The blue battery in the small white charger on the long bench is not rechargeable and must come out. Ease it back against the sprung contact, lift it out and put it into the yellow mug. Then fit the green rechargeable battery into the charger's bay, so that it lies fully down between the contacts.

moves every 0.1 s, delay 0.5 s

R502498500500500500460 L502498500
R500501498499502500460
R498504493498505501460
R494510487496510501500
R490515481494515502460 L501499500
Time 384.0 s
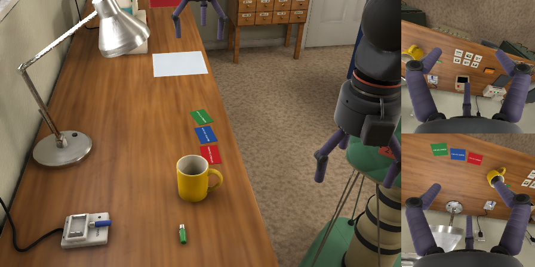C537 R499588467500600500580500440102e577497497 L558601358500600500580500439102e639516384

R487520477492519503460
R485522474491522503476
R484524473490523503500
R484524472490523503500 L502498501
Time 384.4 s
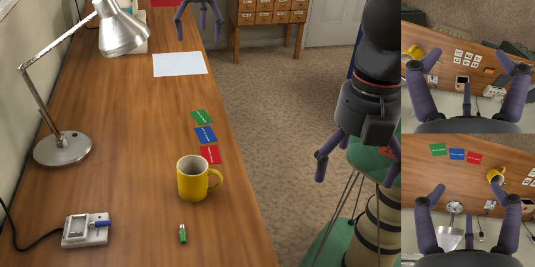C537 R498590465500600498577499436072e576498496 L558601358500600500580500439102e639516384

R484524472490523503500
R484525472490523503500
R483524472490523504500
R483524472489523504500
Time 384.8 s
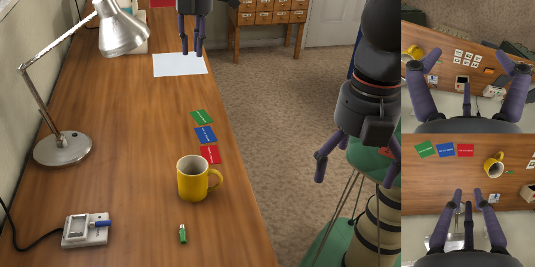C537 R494597457496599490561494421028e571500494 L558601358500600500580500439102e638516384

R483524472489523504500
R483524472489523503500
R483524472490523503500
R483524472490523503500
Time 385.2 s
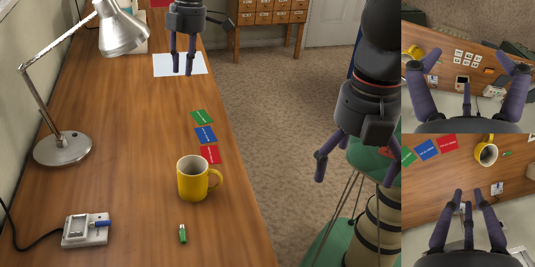C537 R488605448490598481540487409028e565504492 L558601358500600500580500439102e639516384

R484524472490524503500
R484524472490524504500
R484524472490523504500
R483524472490523504500
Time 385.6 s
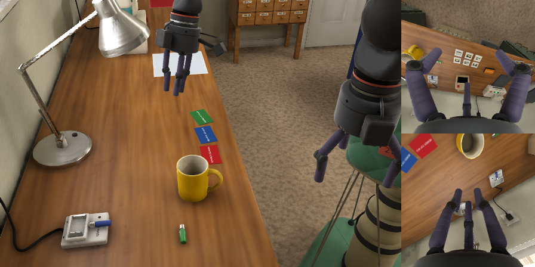C537 R482613439481595474517477404028e560508489 L558601358500600500580500439102e639516384

R483524472490523503500
R483524472490524504500
R483524472489524504500
R484524472489523504500
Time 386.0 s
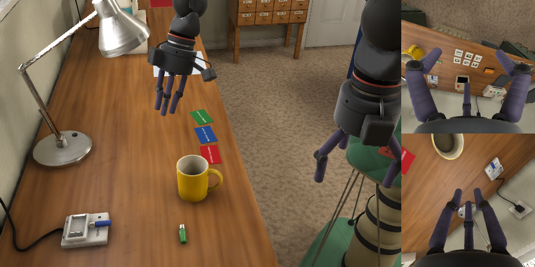C537 R477621431472591471493467406028e555513484 L558601358500600500580500439102e639516384

R484523472489523503500
R484523472490523503500
R483523473490523504500
R483524474490524504500
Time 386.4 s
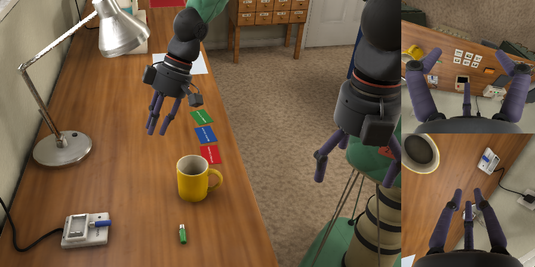C537 R471630422461587470471458414028e550520478 L558601358500600500580500439102e639516384

R483524474490524504500
R483523474490524504500
R483523474490523504500
R484523473491523504500
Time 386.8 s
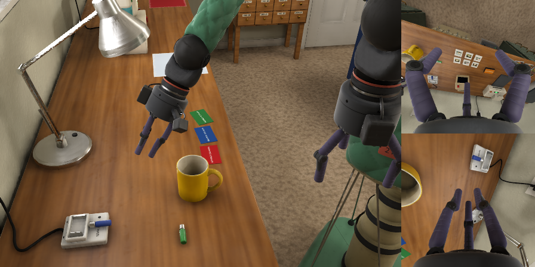C537 R465638413452583472452448430028e550532471 L558601358500600500580500439102e639516384

R484523474491523504500
R484523474490524504500
R485522476491522504500e499552468
R486520478492520504500
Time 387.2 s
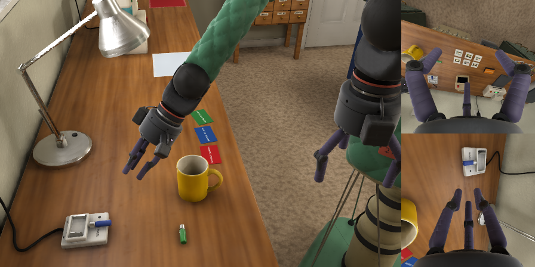C537 R460646404443578476438440450028e553549463 L558601358500600500580500439102e639516384

R489515482493516503500
R492510487495512502500
R496505493497508502500
R498501496
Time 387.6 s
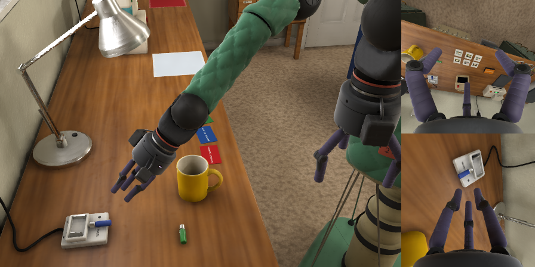C537 R454655396436575484430434473028e554566454 L558601358500600500580500439102e639516384

hold
hold
hold
hold
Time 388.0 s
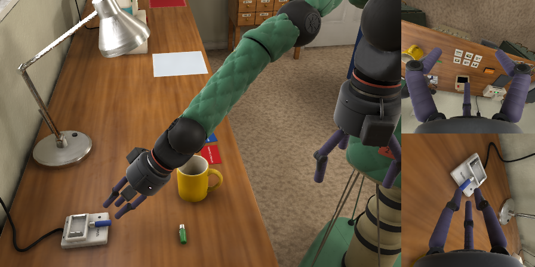C537 R451659391432573489428431488028e553575448 L558601358500600500580500439102e639516384

hold
hold
R502497501
R502496501
R503495501
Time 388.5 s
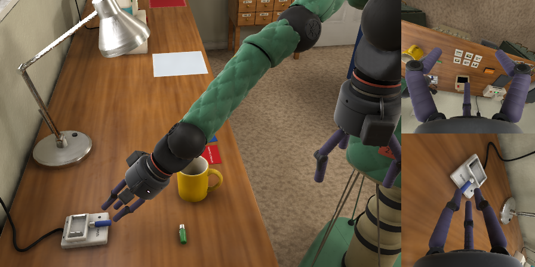C537 R451660391431572490429431489028e554577447 L558601358500600500580500439102e639516384

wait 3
R495505499
R488511498500501500500e486514491
R483515498e482517490
R483516497e481516490
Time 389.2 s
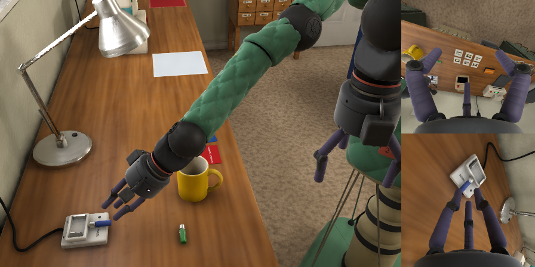C537 R451659391431572490429431489028e554576447 L558601358500600500580500439102e639516384

R486515498e484517491
R489513499
hold
R497503501
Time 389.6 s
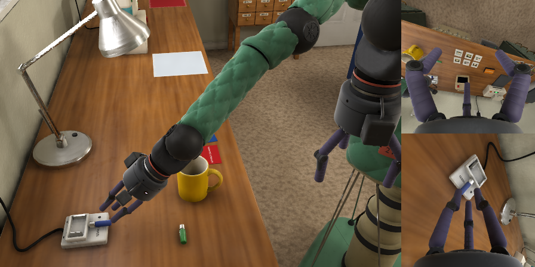C537 R448662390431572491429431490028e551579445 L558601358500600500580500439102e639516384

hold
R501498500
hold
R502498500
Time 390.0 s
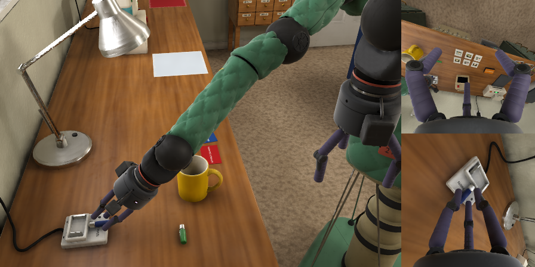C537 R443667389431572491428431490028e547583443 L558601358500600500580500439102e639515384

hold
hold
hold
hold
hold
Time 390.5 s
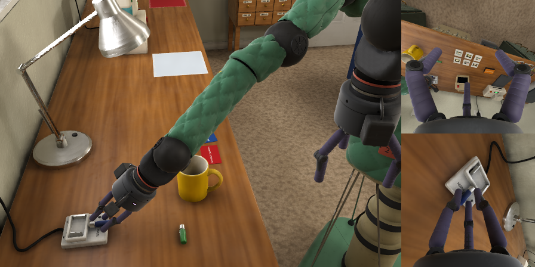C537 R443668389431572491429431490028e547584443 L558601358500600500580500439102e639515384

hold
R502498501500501500472
R503499501
hold
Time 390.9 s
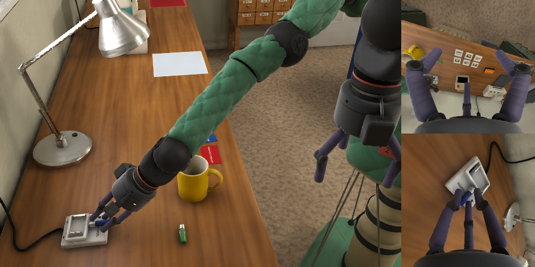C537 R443668389431572491429431490028e547584443 L558601358500600500580500439102e639515384

R503497500
R505487501
R509475502500499500500
R520466509502496496500
R531463516504492491500
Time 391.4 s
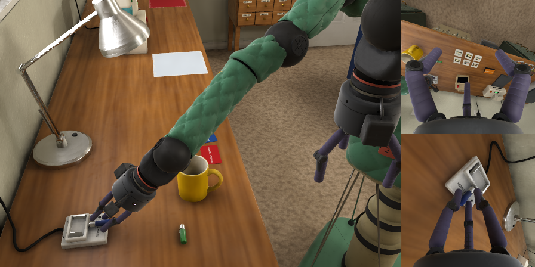C537 R443668389431572491428431491020e547584443 L558601358500600500580500439102e639515384

R542466523506489487500
R549470528507487483500
R553474531508486481500
R555475532508485480500
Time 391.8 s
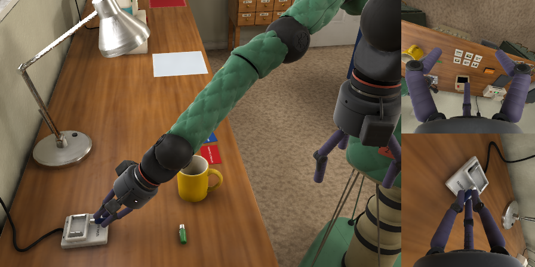C537 R445663390432573491428431490016e548578445 L558601358500600500580500439102e639515384

R556476533508484480500
R556477533508484480500
R556478534509484480500
R555479533509485480500
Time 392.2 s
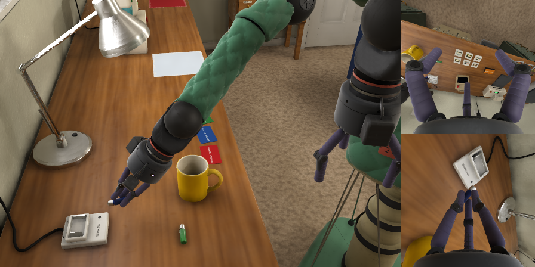C537 R458654398445582488421444476016e549557454 L558601358501600500580500439102e639516384

R553482531508485481500
R549485528507486482500
R540489523506489485500
R531492518505492488500
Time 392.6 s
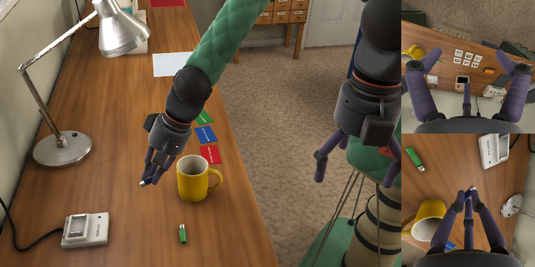C537 R475647408464593489417463458016e551540463 L558601358500600500580500439102e638516384

R520495511503495492500
hold
hold
hold
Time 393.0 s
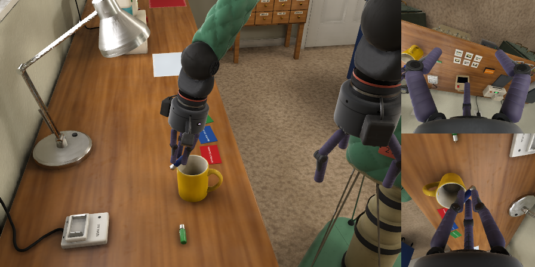C537 R490642418483598493420482443016e554530468 L558601358500600500580500439102e638516384

hold
hold
hold
hold
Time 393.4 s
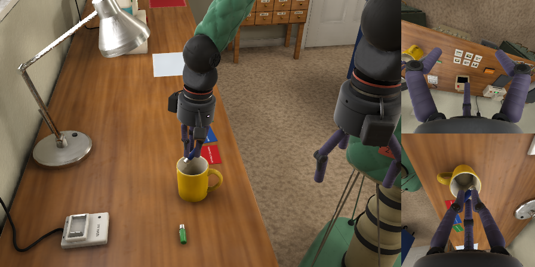C537 R494642420490599495421489439016e554529469 L558601358500600500580500439102e638516384

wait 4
R501508500
R500518500
R500528500
R499532500500500501500
R499533499
R500533499
R500529499
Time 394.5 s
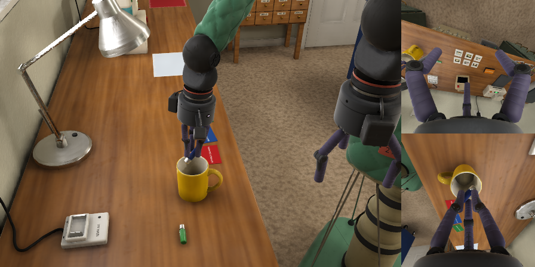C537 R494643420491599495421490439016e553530469 L558601358500600500580500439102e638516384

R500525500500499501514
R501516500500499501507
R501508500
R502502500500500500500
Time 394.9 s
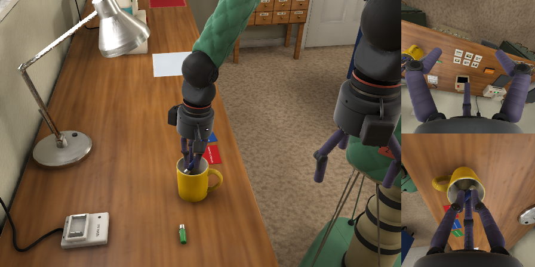C537 R493653420491599495421490439016e550537467 L558601358500600500580500439102e639516384

hold
R501498500
hold
hold
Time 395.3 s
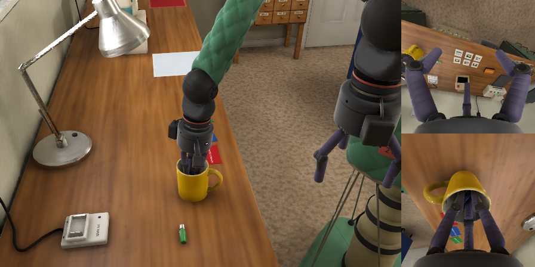C537 R493661420490599495422489439016e548541465 L558601358500600500580500439102e639516384

hold
R502488500
R502476500
R502460500
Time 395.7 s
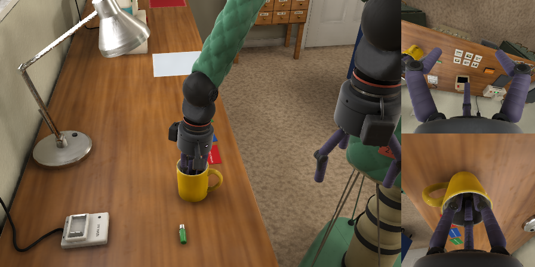C537 R493662420490599495422489439023e548541465 L558601358500600500580500439102e639516384

R501450499500499500521
R496451492501496500500
R491459483501492499500
R484479470502486497500
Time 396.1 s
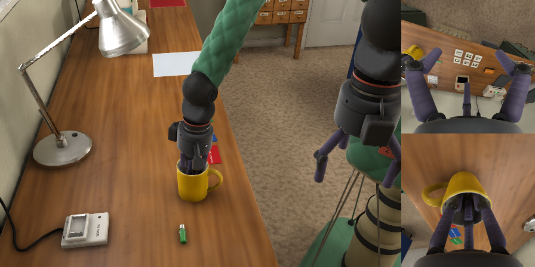C537 R493661420490599495422489439023e548540466 L558601358500600500580500439102e639516384

R479498460503482497500
R481516453503479496500
R486525449503477497500
R496532448503477497500
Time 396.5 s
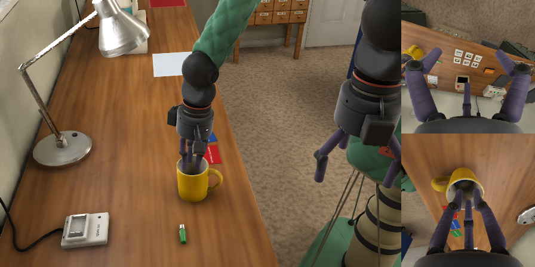C537 R492647419490599495423489437023e551532467 L558601358500600500580500439102e638516384

R504536449503478497500
R509537454502481498500
R510536460502484498500
R508531472501489499500
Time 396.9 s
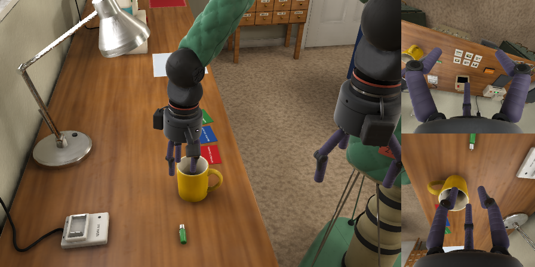C537 R486647406495600497436494423044e546541456 L558601358500600500580500439102e638516384

R505525483500493500500
R503516493
hold
hold
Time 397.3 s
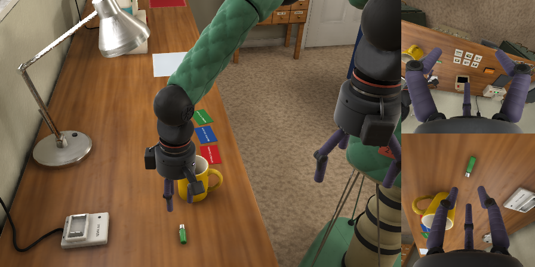C537 R487658391499600499455499410044e543556443 L558601358500600500580500439102e639515384

R502499500500500500500
hold
hold
R501505499
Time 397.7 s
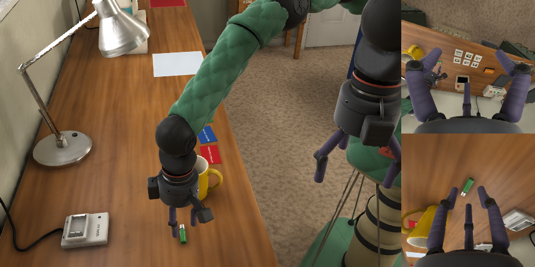C537 R488666385500600500463500407044e543562439 L558601358500600500580500439102e639515384

R501512498500501500500
R501517498
R502517499
R502511500
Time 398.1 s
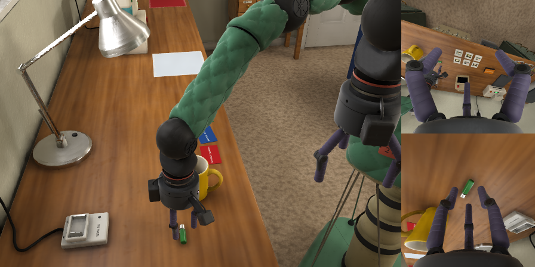C537 R488667385500600500463500407044e543562439 L558601358500600500580500439102e639515384

hold
hold
R501499500
hold
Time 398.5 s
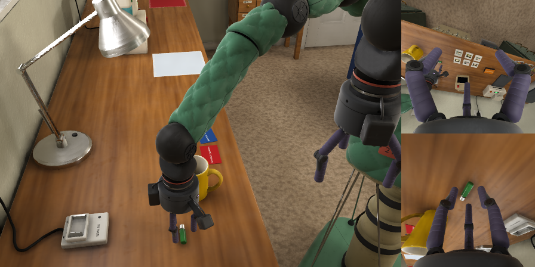C537 R488671384500600500462500407044e542567438 L558601358500600500580500439102e639516384

hold
R502498501500500500460
R502498501500500500460
R502498501500500500460
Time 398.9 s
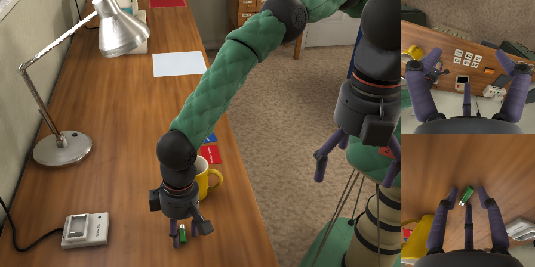C537 R488673384500600500462500407044e542568438 L558601358500600500580500439102e639515384

hold
R501498500500500500460
R501498500500500500471
hold
hold
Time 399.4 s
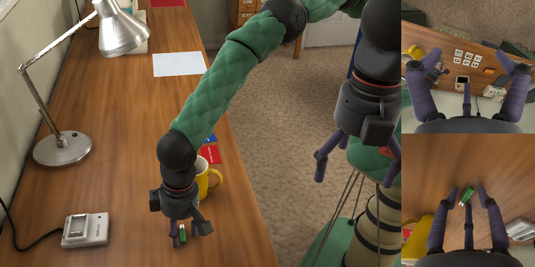C537 R488673384500600500462500407044e542568438 L558601358500600500580500439102e639515384

R501496500
R500486501500500501500
R496475501499500502500
R480469501496500508500
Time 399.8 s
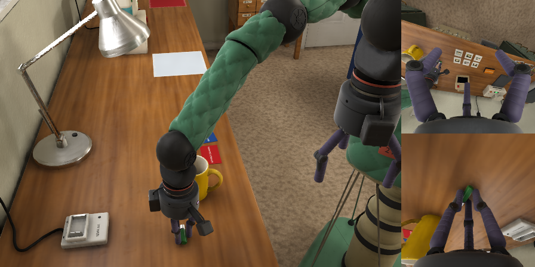C537 R488673384500600500462500407021e542568438 L558601358500600500580500439102e639515384

R461469502494501513500
R445475503491501518500
R435479504490501521500
R431482504489500523500
R429485504489500524500
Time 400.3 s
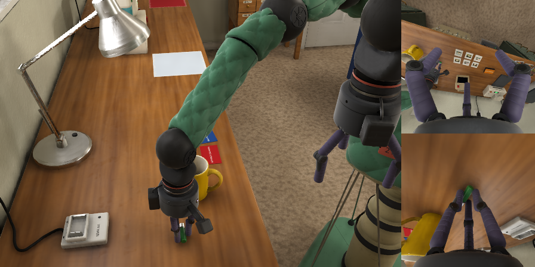C537 R487669384499600499462499407021e543564439 L558601358500600500580500439102e639515384

R429488504488500525500
R429490504488501525500
R433492504489501523500
R439495504490501520500
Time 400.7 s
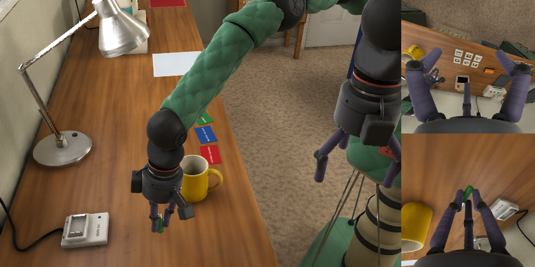C537 R470662385481598490463484409021e541563443 L558601358500600500580500439102e639516384

R451499504493500515500
R464503503
R479502502498500505500
hold
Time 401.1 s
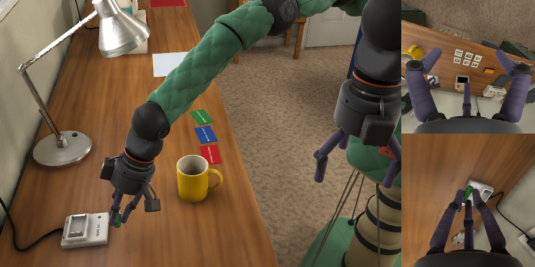C537 R448659385458588479469464412021e538570446 L558601358500600500580500439102e639515384

hold
hold
hold
hold
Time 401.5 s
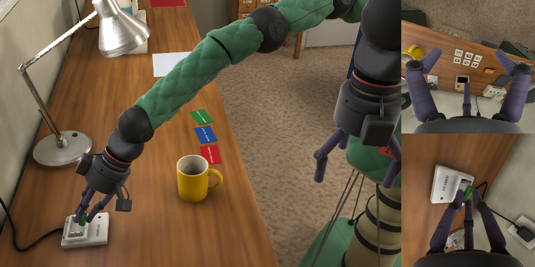C537 R432660386445579473475453415021e535580445 L558601358500600500580500439102e639515384

hold
hold
hold
R503498500
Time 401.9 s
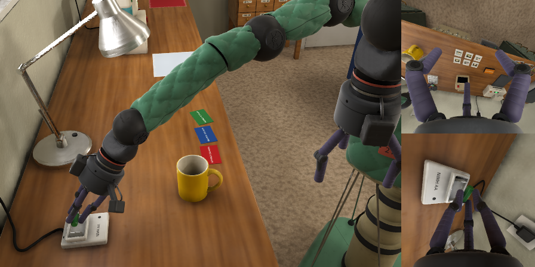C537 R430660386444578472475453415021e535581445 L558601358500600500580500439102e639515384

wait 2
R500504501
R497509501500500501500
R496513501
R497511501
R499507503
R501504505
hold
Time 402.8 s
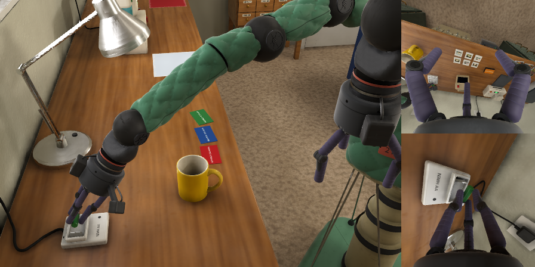C537 R430661386444578472475453415021e535583445 L558601358500600500580500439102e639515384

hold
hold
R502498501
hold
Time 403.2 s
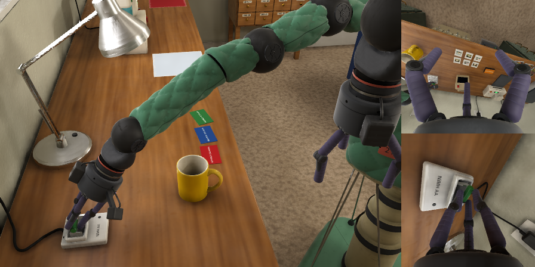C537 R428665386444578472476453415021e535588444 L558601358500600500580500439102e639515384

hold
hold
R503498501500500500514
R503498501500500500506
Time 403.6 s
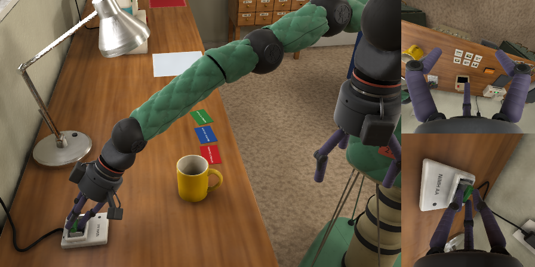C537 R428666387444578472476453415021e535589445 L558601358500600500580500439102e639515384

hold
hold
R504500501
R504494501
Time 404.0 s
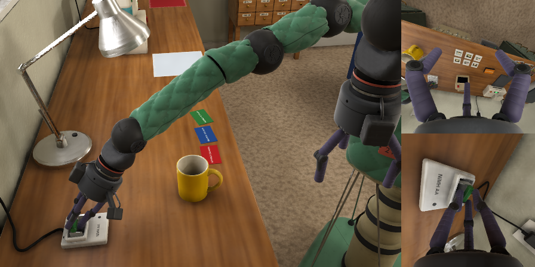C537 R428666387444578472476452415021e535589444 L558601358500600500580500439102e639515384

R506491502
R506485502
R505481502500500501473
R502482500501501502500
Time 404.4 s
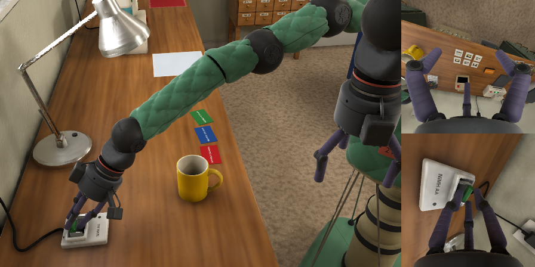C537 R428666387444578472476452415026e535589445 L558601358500600500580500439102e639515384

R499487498502503503500
R497493496503504505500
R496497495504504506500
R496500495504504506500e506524486
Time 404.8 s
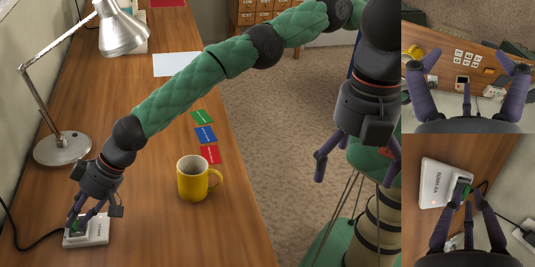C537 R429663387444578472476452415019e535584446 L558601358500600500580500439102e639515384

R497499496503504506500e505522487
R498499498e502516491
R500498499501502503500
hold
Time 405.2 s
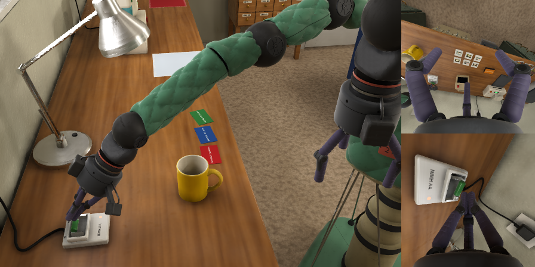C537 R427661386440576476475454415002e536586443 L558601358500600500580500439102e639515384

hold
hold
hold
hold
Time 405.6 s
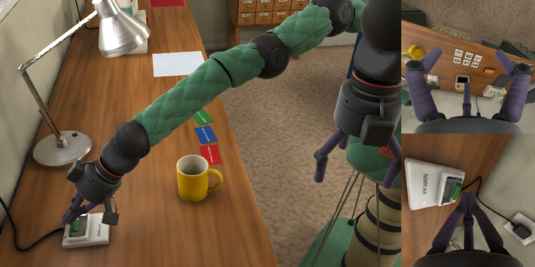C537 R426661385435574480474455415002e537590441 L558601358500600500580500439102e639516384

hold
R504496501
hold
hold
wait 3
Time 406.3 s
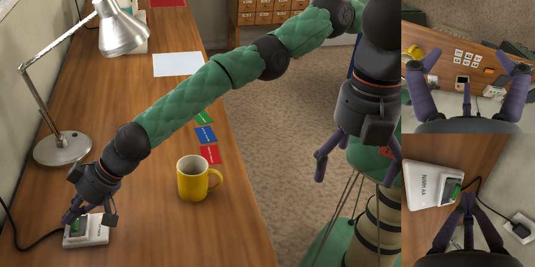C537 R426662385435573481474455415002e538591440 L558601358500600500580500439102e639516384

R503498502
R505500502
R505502502
R505504502
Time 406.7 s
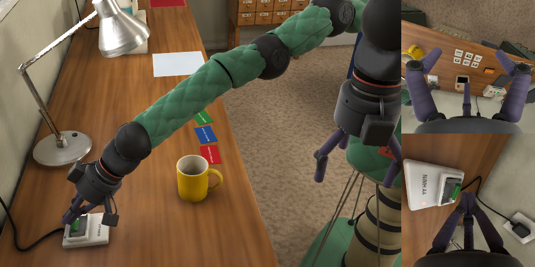C537 R426661385435573481474455415002e538590441 L558601358500600500580500439102e639516384

R504504502
R504506501
R504506501
R504506501
R503504501
R504504501e499504499
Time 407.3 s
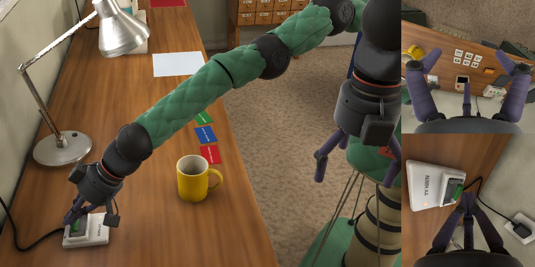C537 R427663385435573481474455415002e538591441 L558601358500600500580500439102e639516384

hold
R503498501e500502499
Re502505499
hold
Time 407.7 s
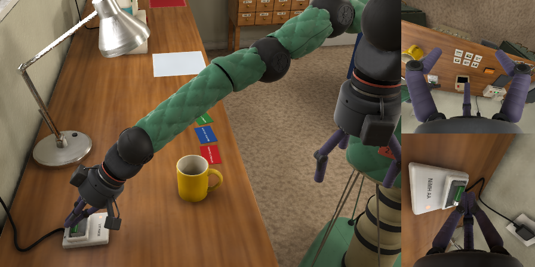C537 R427664385435573481474455415002e538592441 L558601358500600500580500439102e639516384

hold
hold
hold
R503487501
